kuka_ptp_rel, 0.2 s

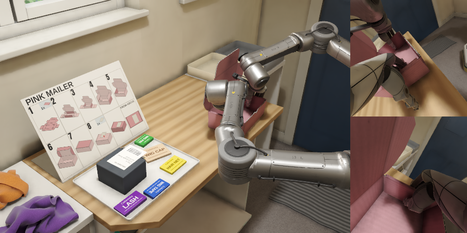R joints 100 47 -95 88 -102 103 -29, 648 -208 830, 21 -3 -98, 0 -100 3, 3, tips 17 40 132, 23 59 134, 6 60 134, -11 61 130. L joints 77 43 -60 98 98 -66 -25, 644 18 821, 5 4 -100, 3 100 5, 99, tips 9 7 134, 25 -109 135, 7 -109 135, -11 -109 132. Torso joints 513. Base. Camera 168 1100 1591, 48 -71 -52, -83 -56 0

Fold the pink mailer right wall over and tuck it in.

R: PTP_REL {A1 -0.08, A2 -1.10, A3 -0.75, A4 -0.61, A5 -0.74, A6 0.66, A7 0.19}
R: GRIP(0.0)
R: SET_thumb({thumb_x -0.9, thumb_y 0.4, thumb_z -0.5})
R: SET_ring({ring_x 0.0, ring_y -1.6, ring_z -0.7})
L: PTP_REL {A1 0.00, A2 -0.10, A3 -0.02, A4 -0.21, A5 0.04, A6 -0.03, A7 -0.12}
L: GRIP(97.6)
